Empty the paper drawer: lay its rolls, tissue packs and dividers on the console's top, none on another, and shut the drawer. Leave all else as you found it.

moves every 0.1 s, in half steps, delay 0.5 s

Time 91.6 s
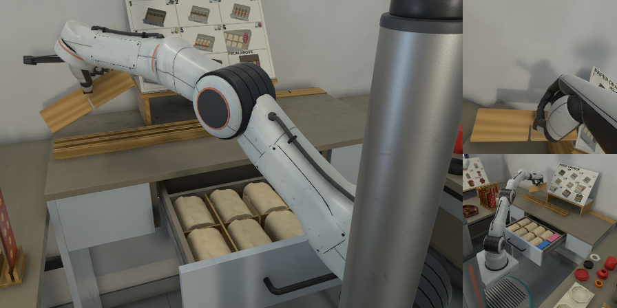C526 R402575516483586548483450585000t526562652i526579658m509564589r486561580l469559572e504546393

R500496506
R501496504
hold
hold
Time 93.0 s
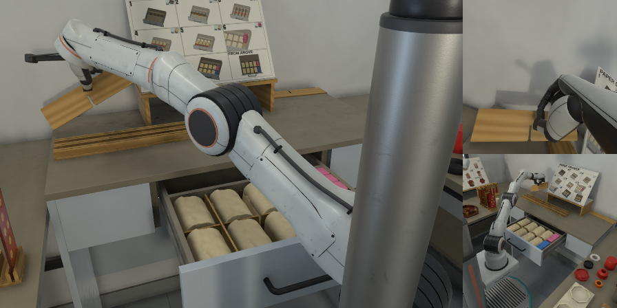C526 R400575522483586548483449584000t526562652i526579658m509564589r486561580l469559572e500555398

R503508503500488500500
R502512506500486500500
R501514508500484500500
R501514508501482502500
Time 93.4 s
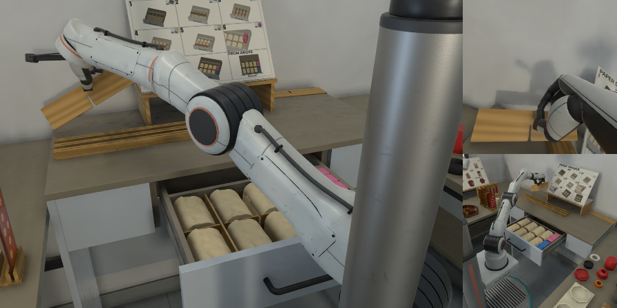C526 R400575522483586548483449585000t526562652i526579658m509564589r486561580l469559572e501555398

R503512507501482502500
R502514506499484503500
R504514505499486503500
R507512502501490502500
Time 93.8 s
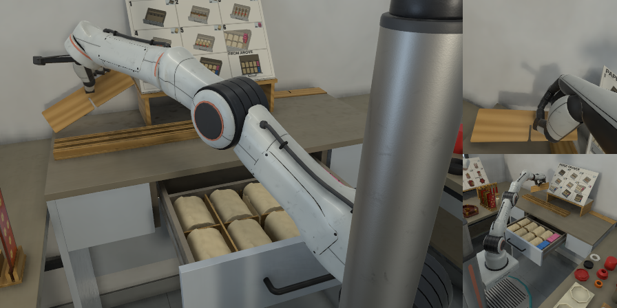C526 R400578523479586546475450583000t526562652i526579658m509564589r486561580l469559572e503553399

R507508497
R507510495500498500500
R507512495
R509512494t500504498i502491494
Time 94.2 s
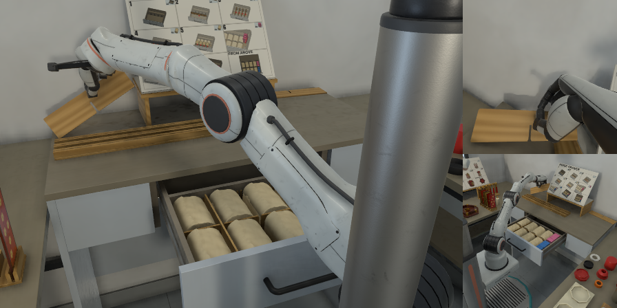C526 R399581524474586543465450579000t526562652i526579658m509564589r486561580l469559572e506551400

R510510492t500501500i501494497m500499501r499500501l500500501
R510510492t499500500i501496497m500499504r500499503l501499503
R509510494m500499506r500498504l501498504
R509510496m500499505r500498504l501498504
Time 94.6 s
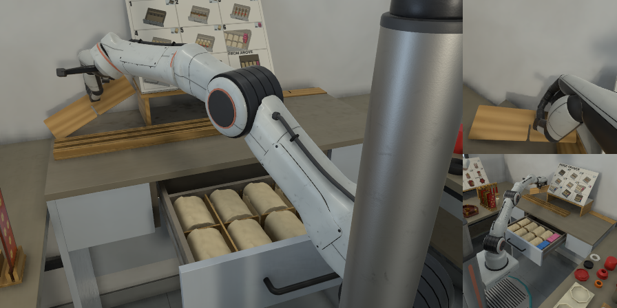C526 R400584524471586542461450577000t525562652i526579658m509564589r486561580l469559572e508549400

R511510496
R513508495t501502500i501494497r500500501
R513508495
R513510495t501504499i501493496m500501499r500501499l501501499
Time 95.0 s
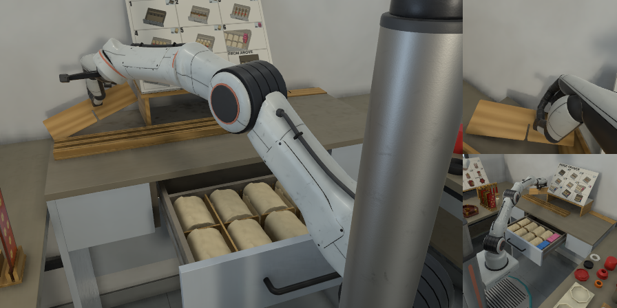C526 R401587523471586542461450577000t525562652i526579658m509563591r486561581l469559574e510546399

R510510494
R510508494t501505498i502492495m500501498r500501497l500501498
R513508495t501505498m500500497l500501498
R513510495
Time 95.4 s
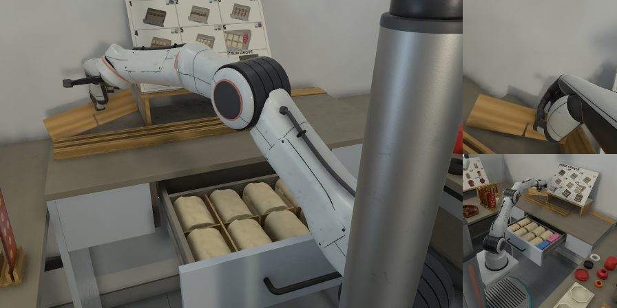C526 R403590523471586542461450577000t525561653i526579658m510562595r486559585l469557577e511545398

R513510495t501506498i502491495m500501497r499501498l500501498
R513510495
R511506496r500501498
R507504497
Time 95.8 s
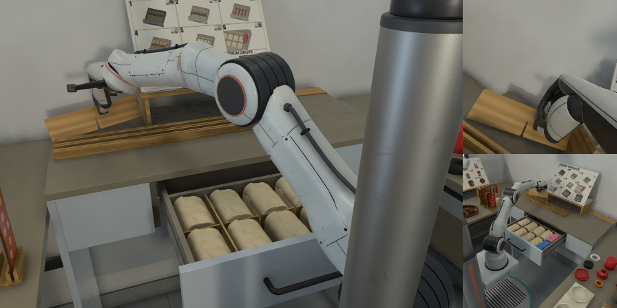C526 R405593522471586542461450577000t525562652i526579658m510563594r486560584l470558576e512543397

R506502498i501491495m500500499l500500499
Rt500505498i500492495
Rt500506498i500491495l501500500
Rt500506497i501491495l501500500
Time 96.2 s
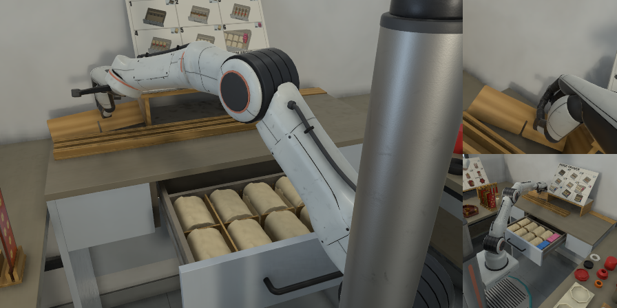C526 R407595521471586542461450577000t526562653i527578658m510564590r485561581l469559573e514541396

Rt501506497
Rr499500499
hold
R503494497t501505498i502492496m500500501r500500501l500500501
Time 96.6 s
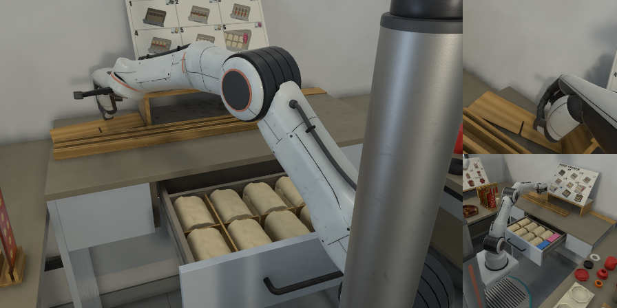C526 R408596521471586542461450577000t525562653i527577657m510564589r486561580l468559573e514541396

R505490491t500498499i501497497m500500503r500498506l502497503
R507480486t500491501i500503499m499499508r500497512l502497508
R510470481t499490502i499505500m499497512r500498507l501497510
R515462473498502501500m500499507
R522464463497504499500m500500503r500500503l500500503
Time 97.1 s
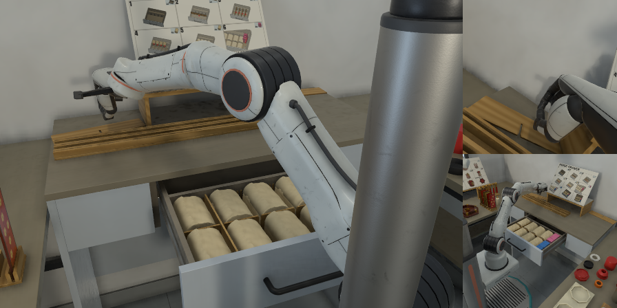C526 R408596521471586542461450577000t525562653i526577657m510564589r485561580l469559572e514541396

R532468455496510500500m500500503r500499504l500500502
R544476448492516501500m500500503r500500503
R553484443489522500500m500500503r500499502
R559492438487526499500m500500503r500500501
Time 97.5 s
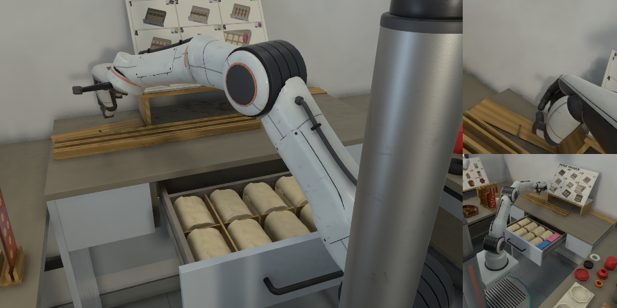C526 R410592518471586542462450577000t524553654i526581657m509561600r486558590l470555582e516538394

R560496435485528500500
R560496440484528498500
R561496437484528498500
R562498434484528498500
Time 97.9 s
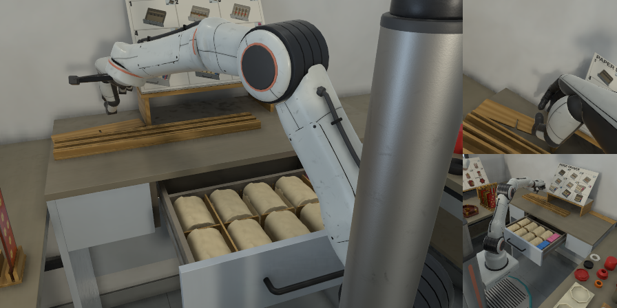C526 R417586508474587541469452582000t524551655i526582657m509562603r486558593l469555585e521530386

R564498434484530498500
R564498438484530498500
R563500441484532498500
R560506444485532500500
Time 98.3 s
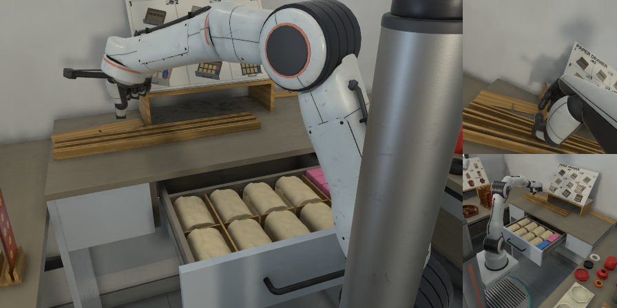C526 R430585494481591537488461591000t524551655i526582657m509561605r486557594l469555585e528522375

R558512445485534500500
R557516447485536500500
R555516448487536499500
R556516450487536501500
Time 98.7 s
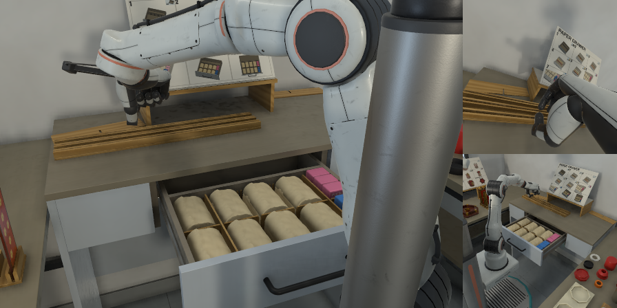C526 R444585480487594531509470595000t524551655i526582657m509561605r486557594l469555585e535518367

R556514450486536501500
R557516447485536500500
R555514448487536501500
R555514448487536501500
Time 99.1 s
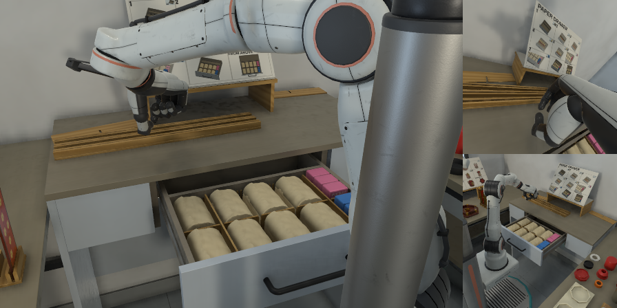C526 R457588468493597525534479592000t524551655i526582657m509561605r486557594l469555585e539516362

R557514449486536501500
R558514451486538501500
R557520449485536500500
R551526450487534499500
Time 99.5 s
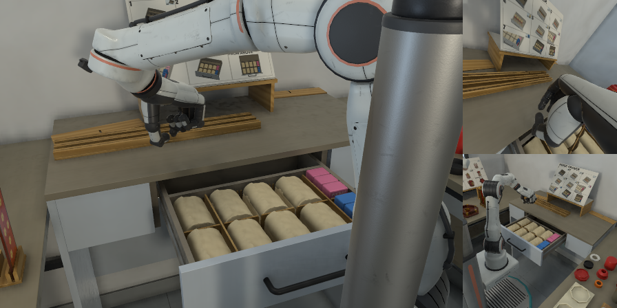C526 R468591457496598518557487581000t524551655i526582657m509561605r486557594l469555585e541515360

R548534449489532500500
R545546450488528498500
R542556453490526497500
R535562458490522497500
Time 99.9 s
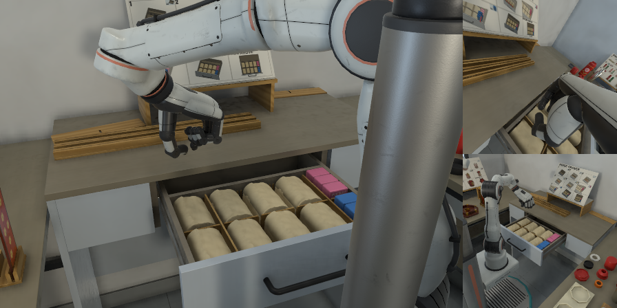C526 R481595445497599511577495563000t524551655i526582657m509561605r486557594l469555585e545514358

R528562467493516498500
R518560480495510498500
R511554489
R505544496
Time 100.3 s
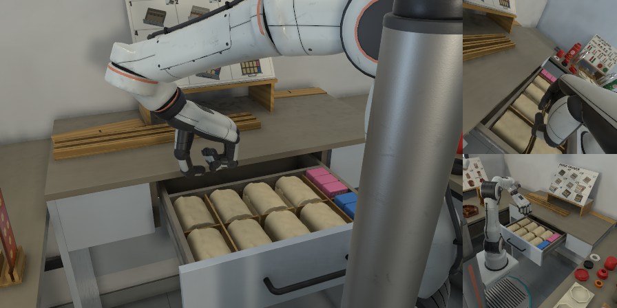C526 R491603434499600504589499545000t524551655i526582657m509561605r486557594l469555585e547514356

R503532497
R503522497
R502512499
hold
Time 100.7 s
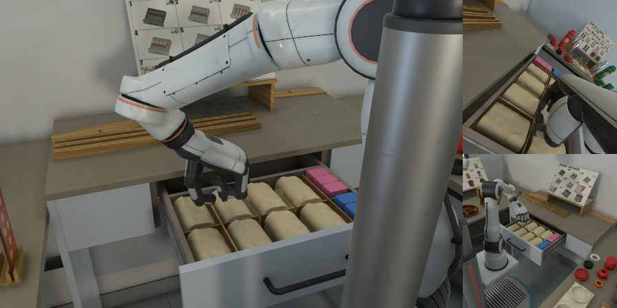C526 R496617428500600500594500535000t524551655i526582657m509561605r486557594l469555585e546514357

hold
hold
hold
R502498499500502500500
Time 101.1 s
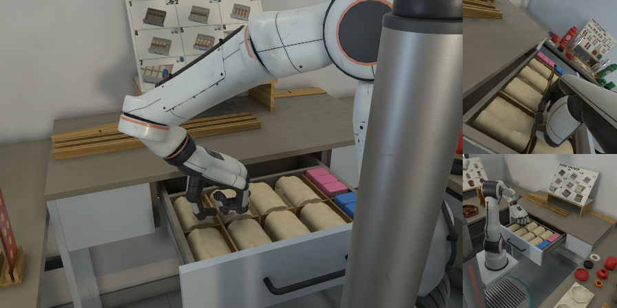C526 R496624427500600500594500535000t524551655i526582657m509561605r486557594l469555585e544515359

R501500502
hold
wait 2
R502502499
R503506501
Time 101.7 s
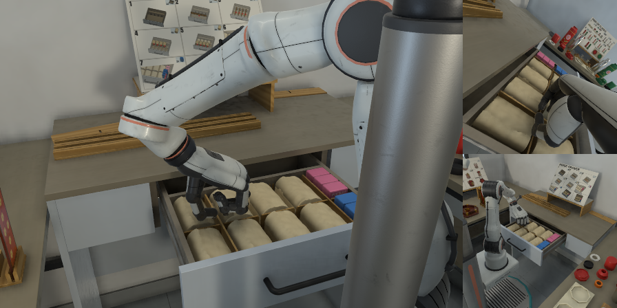C526 R496624427500600500594500535000t524551655i526582657m509561605r486557594l469555585e543515359

R503508501
R503508503500498500500
R503508503
R503508501
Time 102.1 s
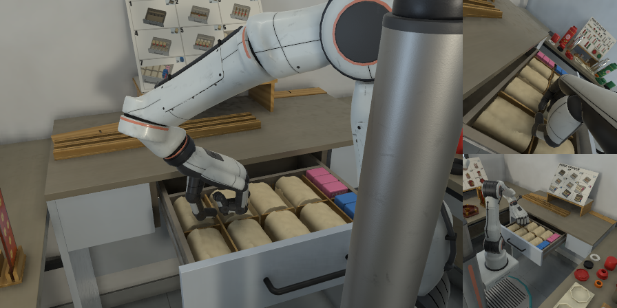C526 R496624427500600500594500534000t524551655i526582657m509561605r486557594l469555585e543515359

R502506499
R502506499
R502506499
R503506501
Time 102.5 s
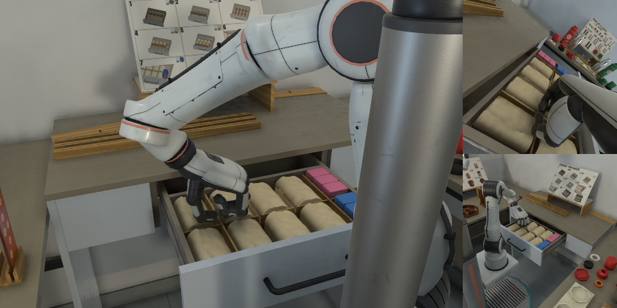C526 R496626428501600500594500535000t524551655i526582657m509561605r486557594l469555585e542515360

R503506501
R502506499
R502508499t501499500
R502508499
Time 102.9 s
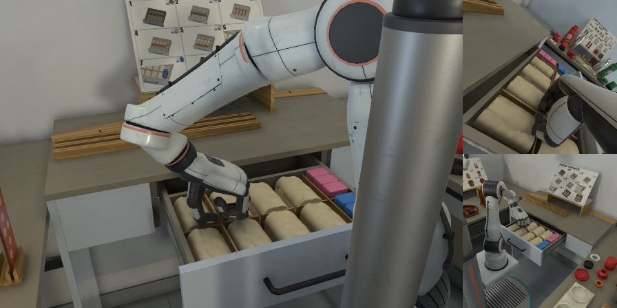C526 R496628428501600500594499535000t524551655i526582657m509561605r486557594l469555585e542515360

R502508499i500500499
R502508499
R502508499i499501500
hold
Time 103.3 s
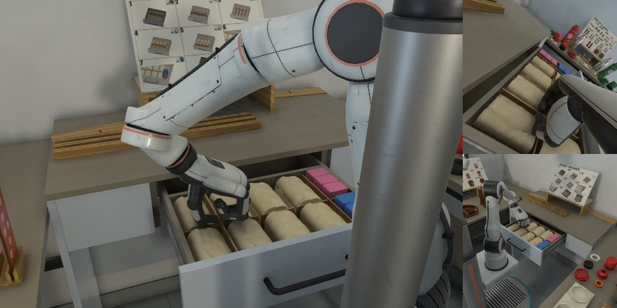C526 R496629428500600500594500535000t524551655i526582657m509561605r486557594l469555585e541515360

hold
Ri499501501
Rt500505500i500496501
hold
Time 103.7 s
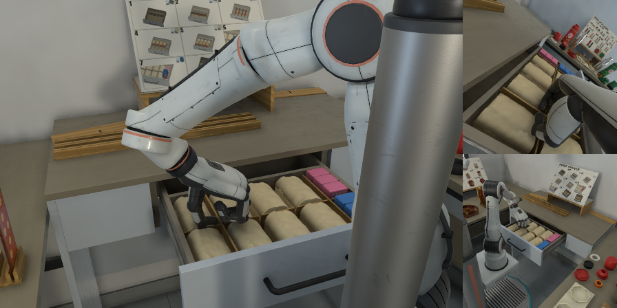C526 R496630428500600500594500535000t524551654i526582656m509561605r486557594l469555585e541515361

Ri501495500
Rt500498500i501495500
Rt500499500i500499500
R502506499t500503499i500497498m500501499r500500498l501500499
Rt501508497i501495496m500500496r500500496l501501496
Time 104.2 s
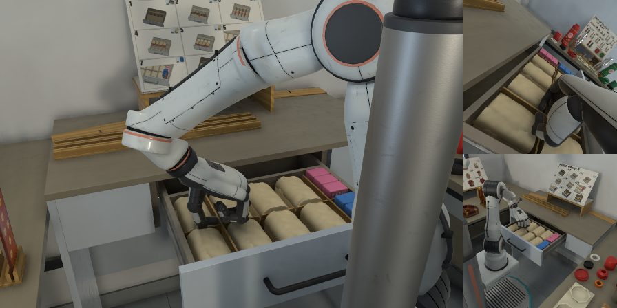C526 R496630428500600500594500535000t524554654i526580657m509561605r486557594l469555585e541515361

Rt501510496i501492496m500499495r500500496
Rm500500495r500500496l501501496
Rt501508497m500500495r500500496l501501496
Rm500500496r500501496
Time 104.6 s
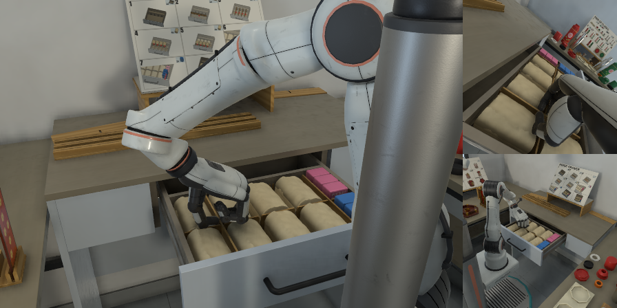C526 R496630428500600500594500535000t524554654i526577657m509561605r486557594l469555585e541515361

R502506499m500500496r500501496l500501497
Rm500500496r500501496l500501497
Rm500500496r500501496l500501497
Rm500500496r500501496l500501497
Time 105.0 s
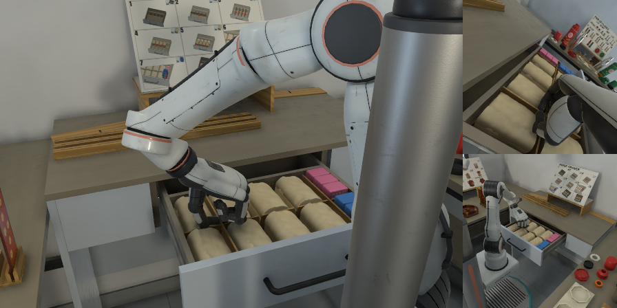C526 R496631428500600500594500535000t524556654i526576656m509562599r486557589l470556580e541515361

hold
Rm500502498r499502498l500501498
R502500499
hold
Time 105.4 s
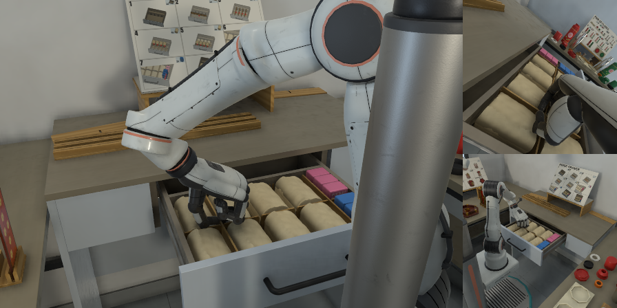C526 R496631428500600500594500535000t524556654i526576656m510562594r486558583l470558576e541515361

R503500501
R503498501
R503496501
R502494499
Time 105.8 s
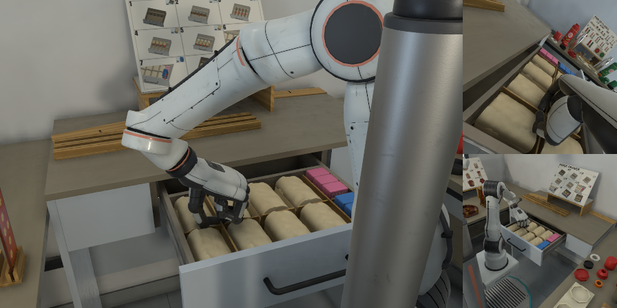C526 R496631428500600500594500535000t524556654i526576656m510563590r486560580l469559573e541515361

R502494499
R500494500
R500490500
R500482500t501505498i501495498m500501499r500501499
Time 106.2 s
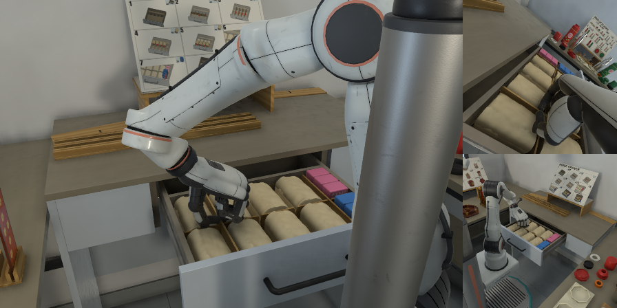C526 R496630428500600500594500535000t524556654i526576656m510563590r485560580l469560572e541515361

R500474500t501503499i501497499
R502474499r500501500
R502474499m500499501
R502474499l500500501
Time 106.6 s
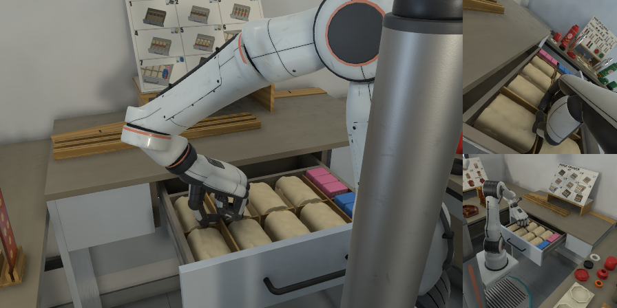C526 R496629428500600500594500535000t524556654i526576656m510563590r485560580l469560572e541515360

R502472499
R502472499
R500470500t500505498i500495498
R501468502t500504498i500496498
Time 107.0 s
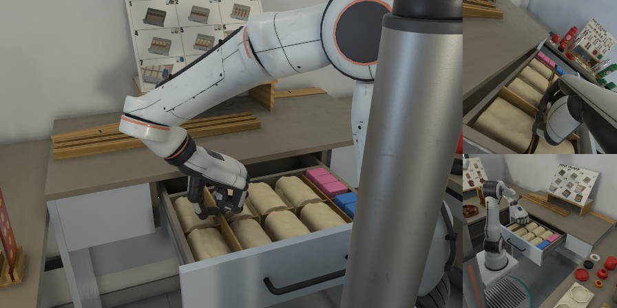C526 R496624428500600500594500535000t525556654i527577657m510564589r486561580l469560572e543515359

R503468501
R503468501
R503460501
R503450501
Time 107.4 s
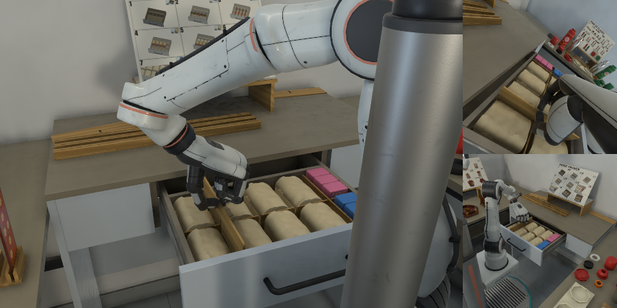C526 R496618428500600500594500535000t525556655i527577657m510563590r486561580l468560573e545514358

R502442499
R502438499t501505498i501495497
R502440499t501506498i501494497l501500500
R500440500t501507497m500501499
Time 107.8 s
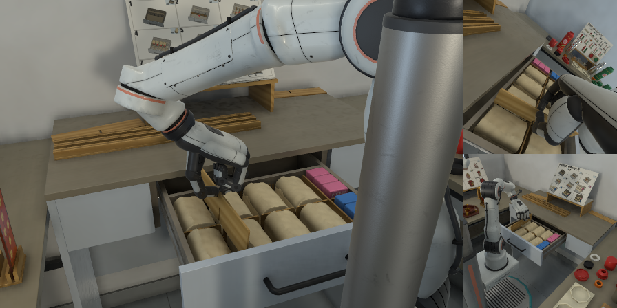C526 R496610428500600500594500535000t524556654i526577657m510563590r486561580l468560573e547514356

R500446500i501493496l501500499
R500458500t502508496i502492495r500500499
R502472499
R502486499
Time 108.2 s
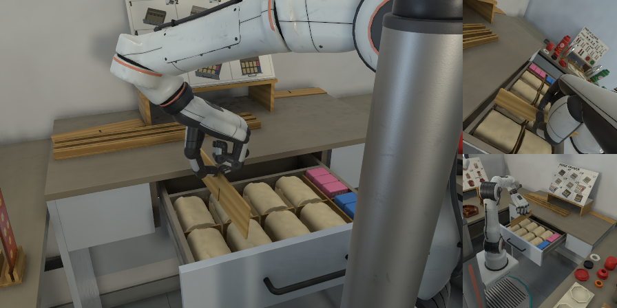C526 R496598428500600500594500535000t524556654i526576657m510563590r486561580l468560573e550513354

Rt501507497i501493497
Rt501504498i500495498
Rt501503499i500496499
Rm500500501l500500501
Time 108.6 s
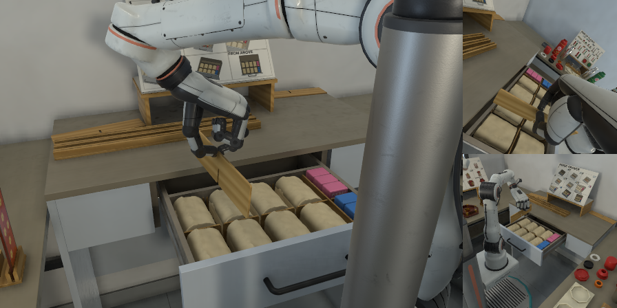C526 R496587428500600500594500535000t524556654i527576656m510564589r486561580l469560572e551513354

R503500501i501496498r500500501
R507498508500498500500
R517498517500494500500
R532496532503486501500
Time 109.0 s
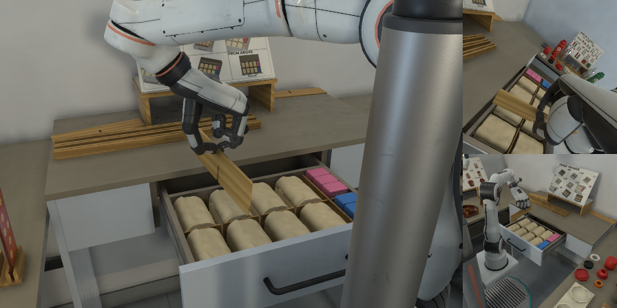C526 R496586428500600500594500535000t524556654i526576657m510564589r486561579l469560572e551513354

R546494546504478500500t501505498
R558492561506472500500i501495497r499500499
R567492570508470499500t501506497i501494496
R568492574508468499500t501507497i501493496m500500499
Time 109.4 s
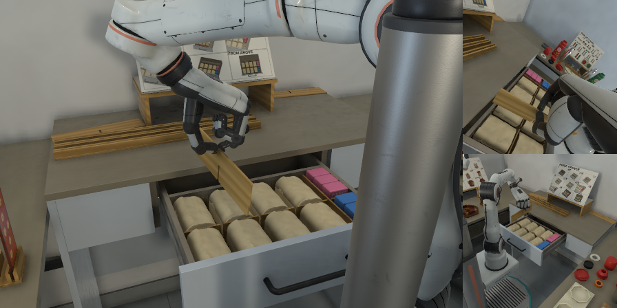C526 R497586429501600500593499536000t524556655i527576657m510564590r486561580l468560573e551513354

R568494574509468501500t501508496l501500499
R569494576511468500500t502509496i502492496
R567492572511468500500r500501499
R567490572511468500500
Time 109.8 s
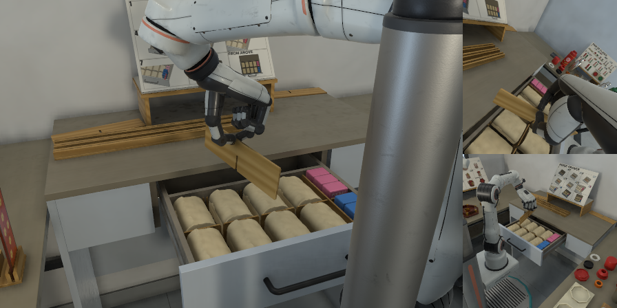C526 R507585441500600502585499552000t524556655i527576657m510564590r486561580l468560573e557513350

R570490573513468499500t501508496
R573492575513468499500
R572492573513468499500
R568494574514470499500
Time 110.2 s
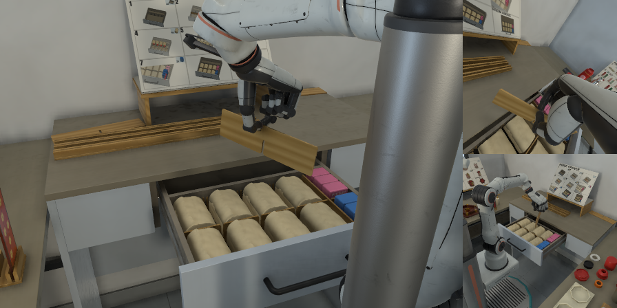C526 R521585458499600506570496571000t524556654i527576657m510564589r485561580l469560572e562513343

R562494576516472498500
R556498577521474498500
R552502578525476499500
R548506571527480498500
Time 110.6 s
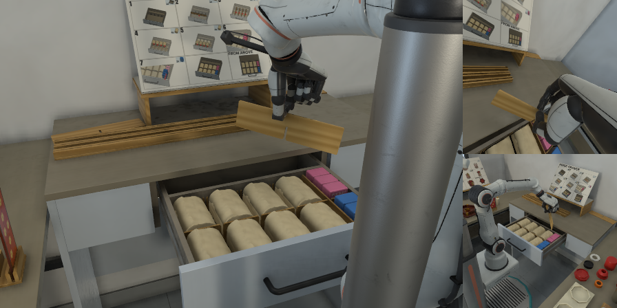C526 R536583474497599510550493586000t524556654i527576657m510564589r485561579l469560572e562513339

R539506560525484499500
R533506551523486499500
R525504537519490499500
R518502525514496499500
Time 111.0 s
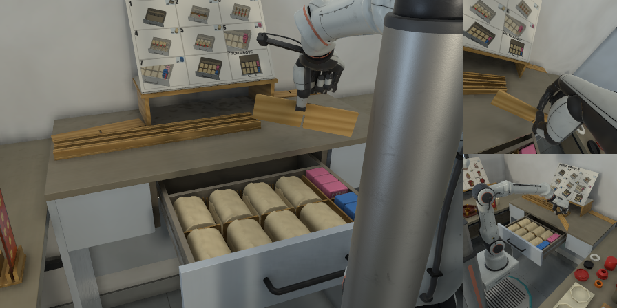C526 R547583489495598518532485594000t524556654i527576657m510564589r485561579l469560572e559513343

R511500517511496500500
R510500515508496499500
R513500516506496500500t502507497i500493496
R511500517506496500500t502508496i500492495
